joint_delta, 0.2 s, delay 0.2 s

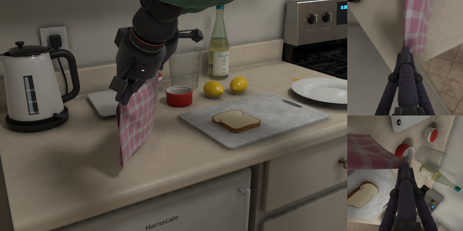R joints 0 51 11 45 -66 64 -42, 779 -369 181, 30 -61 -73, 81 -24 54, 3. L joints -23 55 7 55 -21 39 -29, 764 -106 182, 48 -25 -84, -79 -54 -29, 3. Torso joints 277. Camera 446 543 443, 28 -88 -39, -95 -30 -2

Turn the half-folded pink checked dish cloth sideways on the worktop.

R491490471561513579677497 L516525501486501387318499 T499
